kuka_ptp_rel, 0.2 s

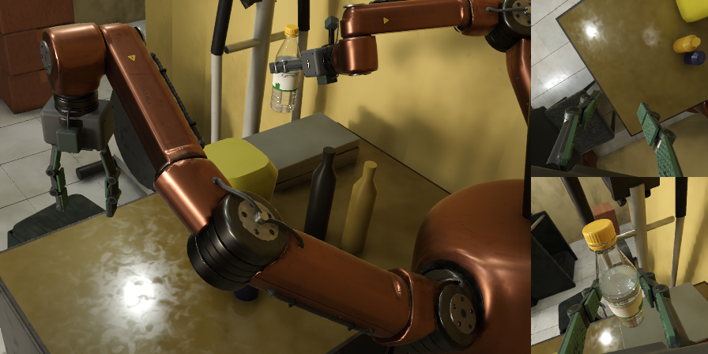R joints 145 49 -103 90 -111 69 -94, 806 -47 329, 88 -11 -47, -13 -99 -1, 61. L joints -33 129 71 65 113 -113 -38, 594 590 326, 0 0 -100, -71 -71 0, 70. Torso joints 147. Camera -193 928 989, 59 -56 -58, -64 -77 9

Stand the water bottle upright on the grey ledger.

R: PTP_REL {A1 -0.42, A2 0.60, A3 -0.29, A4 0.64, A5 -0.61, A6 -0.43, A7 0.34}
R: GRIP(53.2)
